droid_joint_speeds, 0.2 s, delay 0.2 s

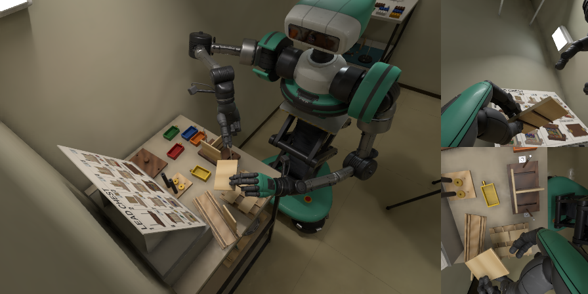R joints 119 57 -88 120 -79 75 19, 494 -88 1037, 60 65 -47, -35 -31 -88, 46, tips 15 16 124, 24 77 125, 6 77 125, -10 40 66, -22 39 60. L joints 19 14 -21 107 137 -15 -92, 571 3 978, 60 -79 -15, -37 -11 -92, 2, tips 14 -37 124, 23 -53 125, 6 -55 126, -10 -43 56, -22 -42 51. Torso joints 190. Base. Camera 862 297 1672, -41 -48 -78, -67 74 -9

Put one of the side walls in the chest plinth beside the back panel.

[-0.06, -0.04, -0.03, 0.04, -0.09, -0.15, 0.35, 0.52, 0.000, 0.000, 0.000, 0.000, 0.000, 0.000, 0.000, 0.000, 0.000, 0.000, 0.000, 0.000, 0.000, 0.000, 0.000, -0.07, -0.06, 0.00, 0.06, -0.02, 0.15, 0.01, 1.00, 0.000, 0.000, 0.000, 0.000, 0.000, 0.000, 0.000, 0.000, 0.000, 0.000, 0.000, 0.000, 0.000, 0.000, 0.000, 0.000, 0.000, 0.000, 0.00]
